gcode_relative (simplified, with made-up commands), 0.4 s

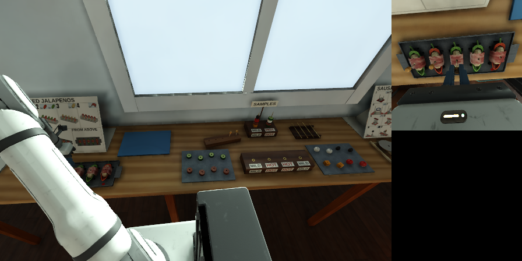R 440 -432 916, 0 0 -100, -100 3 0, 11. Base. Head -96 45. Camera -85 69 1573, -7 -70 -71, -99 10 0

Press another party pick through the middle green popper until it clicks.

G91 G1 X-0.7 Y-0.2 Z-10.6 A0.0 B0.0 C0.0 S0.0
